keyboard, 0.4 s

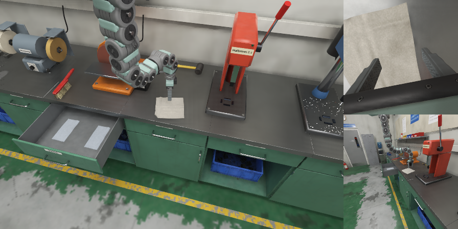R -12 964 1068, -1 100 -1, 1 1 100, 82. Base. Camera 1876, 0 74 67, 100 0 0

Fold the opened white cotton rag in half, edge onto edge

> a2 f39 w15 x39
